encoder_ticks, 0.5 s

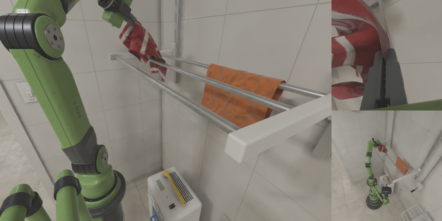R joints -62 -13 77 -56 78 117, 271 250 1433, 78 37 -50, 54 0 84, 2. Camera 43 -399 1416, 42 78 -46, 88 -47 0
1346,1903,2920,1413,2937,3377,2

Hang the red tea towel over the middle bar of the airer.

1521,1972,2995,1634,2869,3319,0
